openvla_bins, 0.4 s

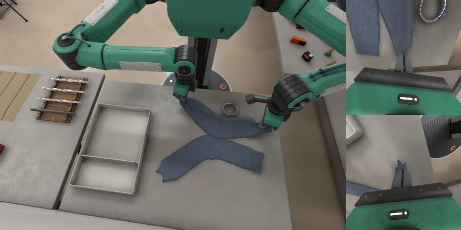R 45 -73 775, 3 46 89, 39 -82 41, 4. L 334 33 709, 3 47 88, 39 -82 42, 4. Base. Camera 1514, -3 -47 -88

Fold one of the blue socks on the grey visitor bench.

122 131 100 128 122 117 14 127 118 106 127 123 118 13 128 128 128
